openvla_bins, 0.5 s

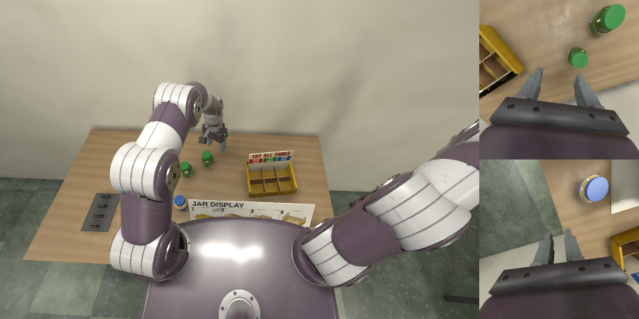R 418 218 740, 0 50 86, -98 -16 9, 24. L -103 -60 886, -4 57 82, -82 -49 30, 62. Base. Camera 909, 0 -51 -86

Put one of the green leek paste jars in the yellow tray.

128 128 128 128 128 128 66 91 136 157 119 96 84 168 128 128 128
